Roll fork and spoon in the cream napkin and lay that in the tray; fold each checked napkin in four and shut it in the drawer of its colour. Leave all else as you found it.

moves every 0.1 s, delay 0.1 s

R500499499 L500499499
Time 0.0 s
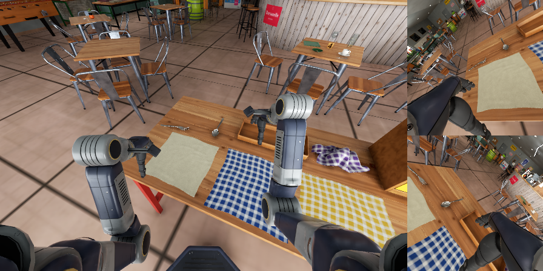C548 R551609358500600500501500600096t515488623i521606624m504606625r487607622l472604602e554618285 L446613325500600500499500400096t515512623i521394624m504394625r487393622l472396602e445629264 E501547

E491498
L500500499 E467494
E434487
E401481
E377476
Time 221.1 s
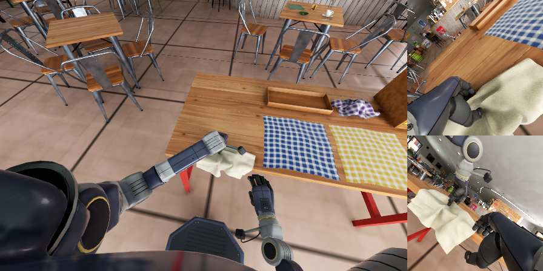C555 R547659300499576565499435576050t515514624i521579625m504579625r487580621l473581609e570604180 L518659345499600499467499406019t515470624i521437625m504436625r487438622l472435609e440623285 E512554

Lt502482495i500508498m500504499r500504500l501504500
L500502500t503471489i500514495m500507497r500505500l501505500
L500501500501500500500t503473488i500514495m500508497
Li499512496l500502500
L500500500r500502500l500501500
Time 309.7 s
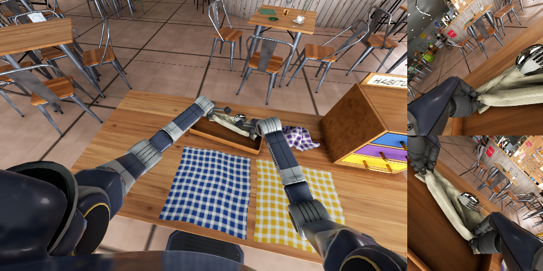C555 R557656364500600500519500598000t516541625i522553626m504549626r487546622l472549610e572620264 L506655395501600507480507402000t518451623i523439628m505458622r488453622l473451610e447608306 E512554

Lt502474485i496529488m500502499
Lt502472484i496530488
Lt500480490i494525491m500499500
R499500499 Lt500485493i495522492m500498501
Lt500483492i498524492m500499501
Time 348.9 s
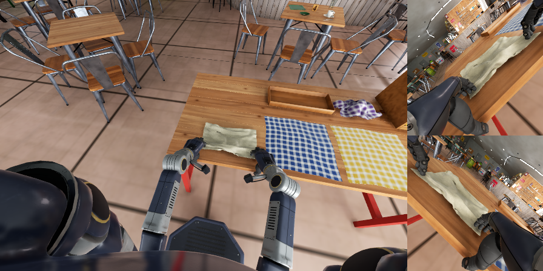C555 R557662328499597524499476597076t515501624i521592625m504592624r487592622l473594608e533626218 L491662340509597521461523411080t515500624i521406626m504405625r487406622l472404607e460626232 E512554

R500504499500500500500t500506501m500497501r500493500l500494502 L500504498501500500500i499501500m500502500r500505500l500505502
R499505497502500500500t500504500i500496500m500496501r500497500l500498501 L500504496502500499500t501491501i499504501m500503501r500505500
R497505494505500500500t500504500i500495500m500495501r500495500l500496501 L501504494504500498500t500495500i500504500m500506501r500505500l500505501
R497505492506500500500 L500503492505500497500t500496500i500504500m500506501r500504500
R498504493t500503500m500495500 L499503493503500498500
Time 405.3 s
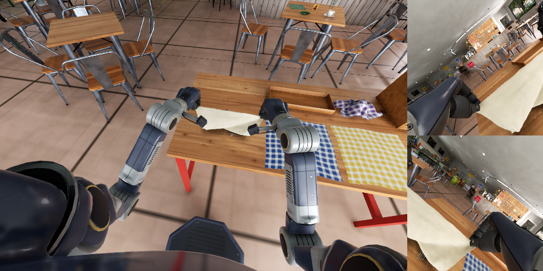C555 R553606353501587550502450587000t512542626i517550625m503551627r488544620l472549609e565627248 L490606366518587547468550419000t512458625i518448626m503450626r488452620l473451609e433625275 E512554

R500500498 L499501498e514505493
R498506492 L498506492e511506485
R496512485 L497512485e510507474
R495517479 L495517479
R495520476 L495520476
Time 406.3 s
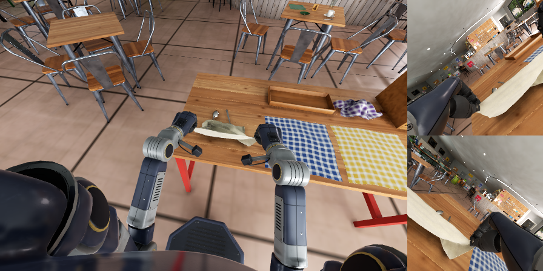C555 R550624335501587550502450587000t512542626i517550625m503551627r488544620l472549609e543628218 L486624348518586547468550420000t512458625i518448626m503450626r488452620l473451609e453628236 E512554

R495522478501500500500 L496522479
R495522479 L495522480501500499500
R496522480502500500500 L495521480502500499500
R496521480e487484472 L496521480
R496521481502500500500e493485474 L496522480502500500500
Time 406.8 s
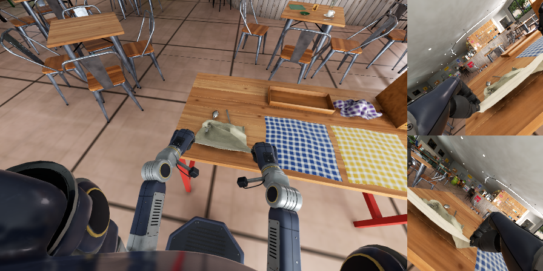C555 R547636324501585552502448585000t512542626i517550625m503551627r488544620l472549609e533620201 L484636337519585548469552421000t512458625i518448626m503450626r488452620l473451609e459620217 E512554

R497521483502500500500e501487476 L496521482502500499500
R497522484502500499500e507489478 L496521483502500499500
R497522485502500499500e511491480 L497522485
R496523485502500500500 L497523486501500499500
R497523486 L497522487502500499500
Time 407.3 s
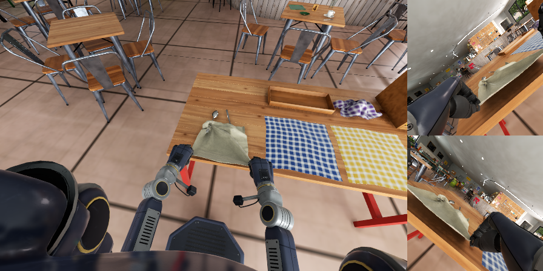C555 R546648316501583556502444583000t512542626i517550625m503551627r488544620l472549609e538614189 L482648329521583551470555422000t512458625i518448626m503450626r488452620l473451609e448614207 E512554

R497521488501500500500 L497521488
R498518490501500500500 L497518490501500500500
R499514492501500500500 L498514493
R500507496 L499508496
hold
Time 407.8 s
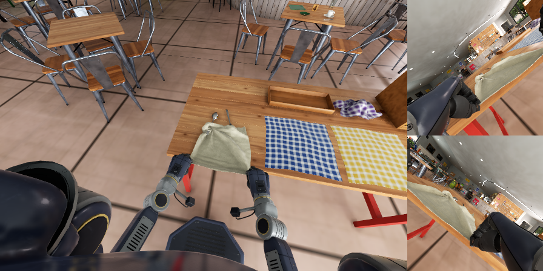C555 R545657311501582557502443582000t512542626i517550625m503551627r488544620l472549609e546612185 L481656324521582553470557424000t512458625i518448626m503450626r488452620l473451609e433613208 E512554

R500500500
hold
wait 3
R500500500 L501500500
hold
hold
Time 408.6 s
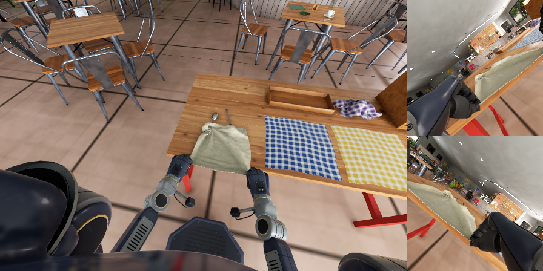C555 R545657312501582557502443582000t512542626i517550625m503551627r488544620l472549609e545613186 L481656324521582553470557424000t512458625i518448626m503450626r488452620l473451609e434613208 E512554

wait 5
Rt504520493i502489496m501493496r500503501l500502500 Lt505482493i502511496m501504498r499497501l500498500
Rt503507497i503498499m501501498r499509501l499506500 Lt504494497i502503498m501498499r499493501l499494500
Rt503496499i503507500m500507498r499514502l500511500 L500500499t503505499i502494500m501493500r500491501l499489500
Rt502493499i502511501m500508498r500511501l500509500 Lt503507500i502489501m500492500r500491501l500492500
Rt503493498i501514500m500508499r500507500l500507500 Lt503508500i502492500m500493500l499493500
Rt501495499i501507499m500503500r500503500l500503500 Lm500497500l501496500
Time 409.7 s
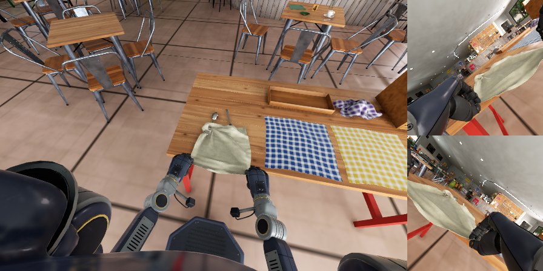C555 R545657312501582557502443582005t515537625i521557626m504557625r488557622l472559609e545613186 L481657324521582553470557424006t515463624i521441626m504442625r488442622l472442609e433613208 E512554

Rt500498500i500500499 Lt500502500i500501499
Rt500496501i500501500m500503501r500505500l500505500 Lt499503500i500499500m500498500r500497500l501496500
Rm500504500r500505500 Lt499504500i499497500m500496500r500495500l500495500
R500499499 L500500499t500502500i500497500m500497500r500497500l500497500
R499499498t500494500i500506500m500507500r500506500l500506500 L500500498t500507500i500493500m500493500r500493500l500493500
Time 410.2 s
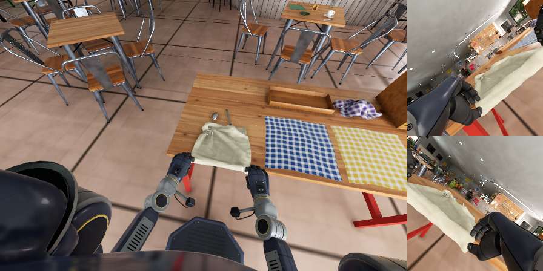C555 R545657312501582557502443582016t515531625i521563625m504562625r487563622l472565609e545612185 L481657324521582553470557424016t515469624i521438625m504438625r488437622l473435609e433613208 E512554

R499500497t500498500i500502500m500502500r500501500l501502500 L499500497t500502500i500497500m500498500r500498500l500498500
R499498494t500493500i500507500m500507500r500507500l501507500 L499498494t500508500i500492500m500492500r500492500l500493500
R498496491499500500500t500498500i500502500m500501500r500502500l500502500 L498496491t500502500i500498500m500498500r500498500l500498500
R498493489498500500500t500492500i500508500m500508500r500508500l500508500 L498493489498500501500t500508500i500493500m500492500r500492500l500492500
R498491489497500500500t500499500i500501500m500501500r500501500l500501500 L497492490497500501500t500502500i500498500m500498500r500498500l500498500
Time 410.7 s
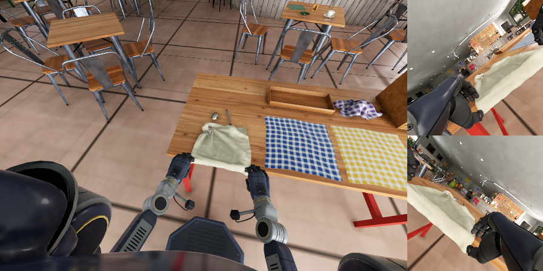C555 R544656308501583556502444583028t515525625i521569625m504569625r487569622l472571609e544610182 L481656321521583552470556423029t515475624i521431625m504431625r487430622l473429609e433610204 E512554

R500489495496500500500t500494500i500506500m500506500r500506500l500506500 L499489495497499501500t500506500i500494500m500494500r500494500l500494500
R501487502496500500500 L500486502496499502500
R502490503497500500500 L499489504e530500497
Rt500498500 L500496502498500500500e503501501
R500498501t500498500m500501500l500501500 L500499500t500502500i500499500m500499500r500499499l500499500e492502503
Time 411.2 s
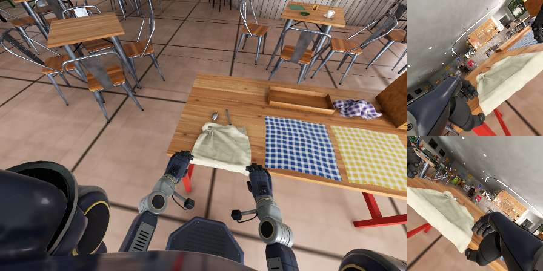C555 R544650307501586551502449586041t515519625i521575625m504575625r487576622l472578609e537608182 L480650320518586548469551420042t515481624i521424625m504424625r487424622l473422609e446608200 E512554

R501492504497501500500t500498500i500501500m500501500r500501500l500501500 L500492504498500501500i500499500m500499500e513503503
R503483508494501501500m500501500l500501500 L500483509495499502500r500499500
R504485507495501501500r500501500e475504516 L499485509495499502500e527505507
R503494503 Le501504505
L500499500e488503502
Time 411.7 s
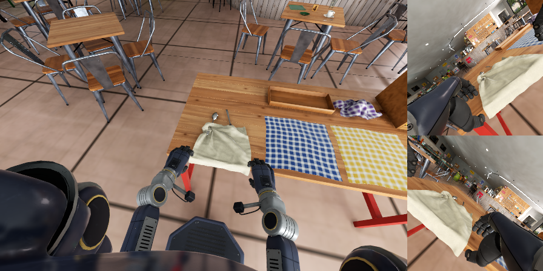C555 R546645309502589546504454589044t515517625i521576625m504576625r487577622l472579609e527610188 L480645322516589543469545417044t515483624i521424625m504423625r487423622l473421609e453610203 E512554

Re504501499 Le490502501
Re508501498
Rt500499500i500501500m500501500r500501500l500501500e511502498 Lt500502500i500499500m500499500r500499500l500498500
R501494505498501500500i500502500m500502500l500502500 L501494504498500501500
R504485510495501500500i500501500m500501500l500501500e491512519 L500484510495499502500i500498500m500499500
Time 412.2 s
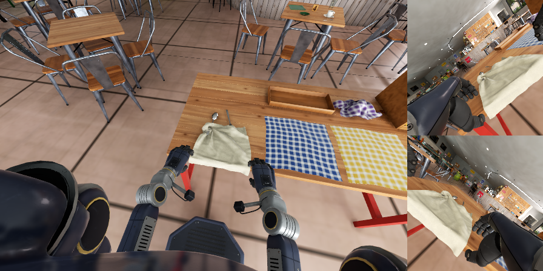C555 R546645309501589545503455589045t515517625i521577625m504577625r487577622l472579609e529611188 L480645322516589542469545416046t515484624i521423625m504423625r487422622l473420609e453611204 E512554

R506481511494501500500t500498500i500502500m500502500r500502500l500502500e493514523 L499481512494498502500t500502500i500498500m500498500r500498500l500498500
R505484508494501500500e498513521 L499485510495499502500
R503490504 L499491506497500501500e499510514
R501496501 L499496502
R500499500500500500500
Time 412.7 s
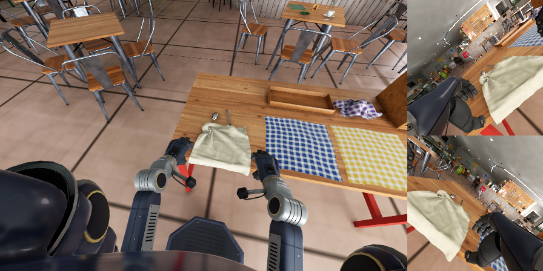C555 R548638313502593538505462592049t515515625i521579625m504579625r487579622l472581609e528616196 L479638327512593535469537413050t514486624i521421625m504421626r487420622l473418609e457617212 E512554

hold
hold
B505499500
B516495500
B530491500
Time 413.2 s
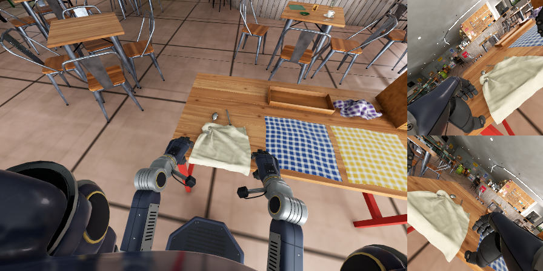C555 R548638314502593538505462592049t515515625i521579625m504579625r487579622l472582609e529616199 L480638328513593535469538413050t514486624i521421625m504421626r487420622l473418609e459617214 E512554

B542488500
B551485500
B556484500
B557484500
B552485500
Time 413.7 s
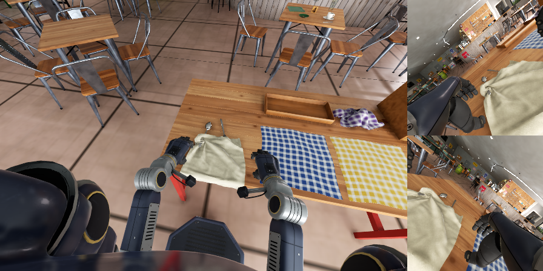C555 R548638313502593538505462593049t515515625i521579625m504579625r487579622l472582609e529616199 L479638327513593535469537413050t514486624i521421625m504421626r487420622l473418609e458617214 E512554

B544487500
B534490500
B521494500
hold
hold
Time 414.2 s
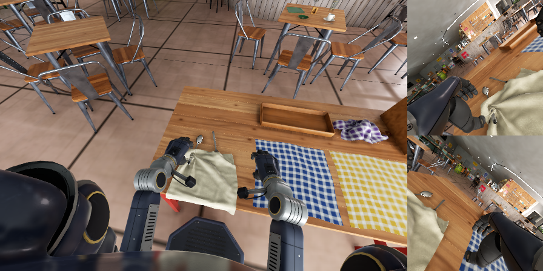C555 R547638312502593537505463593049t515515625i521579625m504579625r487579622l472582609e527616195 L479638326512593535469537412050t514486624i521421625m504421626r487420622l473418609e456616210 E512554

B500500500
Lt500501500i499497500m500502499
Lt500508501i498490501m500515492r500509497l500503500
Lt500517501i496481500m501527477r501525485l502521496
Lt500523499i495482499m502532462r502538462l506540478
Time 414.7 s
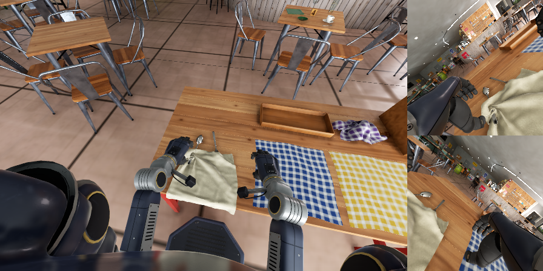C555 R548638313502593538505462593049t515515625i521579625m504579625r487579622l472582609e528616197 L479638327513593535469537413053t514490625i520414626m504430621r487426620l473420609e457617212 E512554

Lt501519498i496484497m502520459r502528454l505539457
Lr502513462l504520459
Lm501501489r501502481l500504473
Lm500500496
Lr500500498l500499497
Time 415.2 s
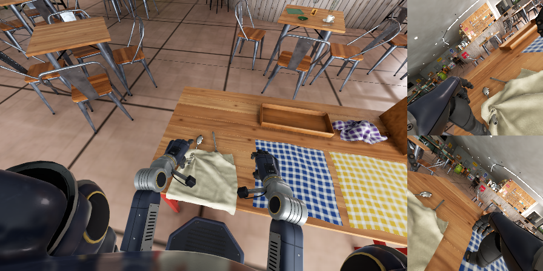C555 R548638314502593538505462592049t515515625i521579625m504579625r487579622l472582609e528616197 L479638327513593535469537413072t515512623i515395624m506456576r490460568l479462562e457617212 E512554

Lr500500499l501500498
Ll501499499
Lt500496501i500504502
L503500502499502501500t500495502
L507501506498506502500t500495501i500505501
L510501509497510502500t500493501i500507501
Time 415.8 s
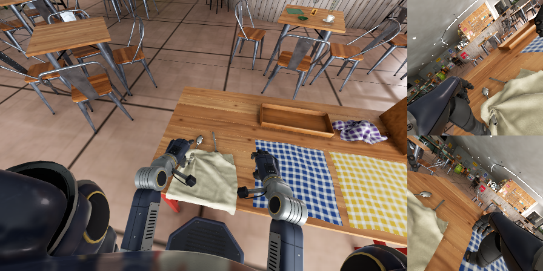C555 R548638314502593538505462592049t515515625i521579625m504579625r487579622l472582609e528616197 L481638328513593533465536413066t515509624i515399625m506456574r490460566l479461560e456619215 E512554

L513501511496512502500i500506500
L515502513495514503500t500489500i500505500
L516502514495515503500i500505500
L517502514495516503500i500505499
L518502514495516504500t500499497i500506496
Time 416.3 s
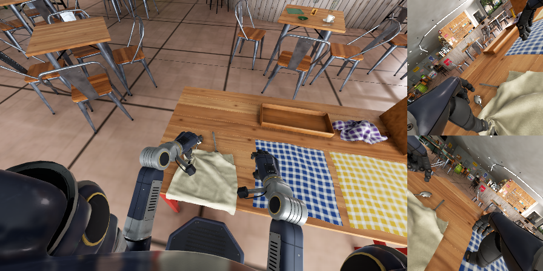C555 R548638313502593538505462592049t515515625i521579625m504579625r487579622l472582609e528616197 L489640335515597521441526423048t515496625i515409625m506456574r490460566l479461560e450628237 E512554

L518502514495516504500t500494492i500512484
L517502514496516503500t500490484i499506490
L516502513496515503500t500490484i501509487
L514502511497514503500t501491489i501503494
L513503509498514503500t500496496i501503495
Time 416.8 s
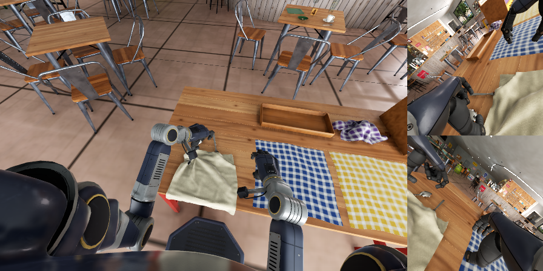C555 R548638313502593538505462593049t515515625i521579625m504579625r487579622l472582609e528616197 L498641342512599509420515442029t516484608i516423609m506456574r490460566l479461560e445629261 E512554

L513506508498513503500t500497499i500503499
L513508508498513503500t500496500i500505500
L513510508499513503500
L513512507499513503500i501505500
L513514507499512503500t501498500i501504500
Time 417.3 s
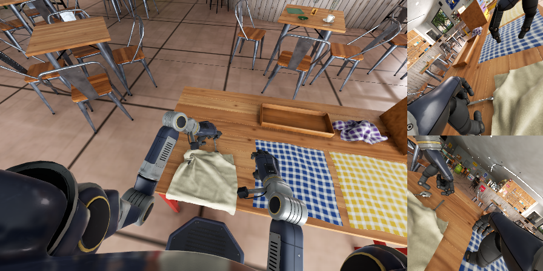C555 R548638313502593538505462593049t515515625i521579625m504579625r487579622l472582609e528616197 L505647347507600503407508464021t516478607i517428608m506456574r490460566l479461560e444626275 E512554

L512514506499512503500i501504500
L511513506499512503500t500503500i500501500
L510512505500511503500t500498499i500504499m500500499r500500499l500500499
L508512505500509502500t500497499i500503500m500500501l500501500
L507510504500507502500t500495500i500503501m500500501
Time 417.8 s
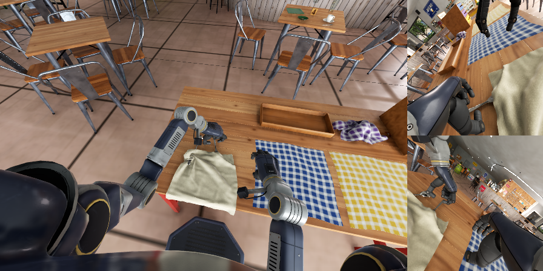C555 R548638313502593538505462593049t515515625i521579625m504579625r487579622l472582609e528616196 L510654350502600500401502484016t517476606i517434607m506456574r490460566l479461559e445622285 E512554

L506508503500506502500t500496500m500500501
L504504501500504501500t501496500i500501500
Lt500499500i500502499l500499500
Lt501499499i501505498m500500499l500499499
Lt500499500i500501500m501500500l500499500
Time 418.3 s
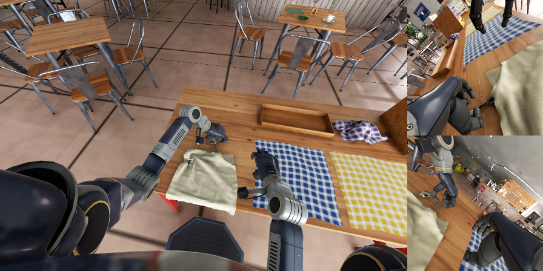C555 R548638313502593538505462593049t515515625i521579625m504579625r487579622l472582609e528616196 L512657351500600500401500490011t517472606i518436607m506457574r490460566l479461560e446621289 E512554

Lt500498499i500502499m500500499l500500499
L499502499t500499501i500498501m500500501r500500501l500500501
L499505499500501500500i500499500
L499508499
L499509498
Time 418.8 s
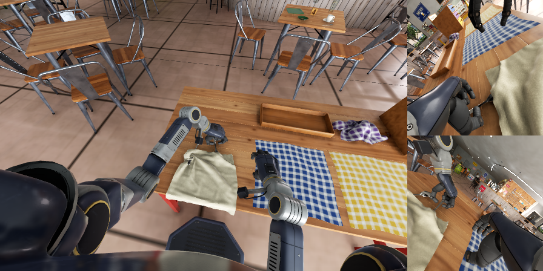C555 R548638313502593538505462593049t515515625i521579625m504579625r487579622l472582609e528616196 L512659351500600500400500491009t518470607i518436608m506457575r490460566l478461560e446621288 E512554

L499510498500501500500
L498510499t500499499
L499508499
L499505498t500499500
L500503498
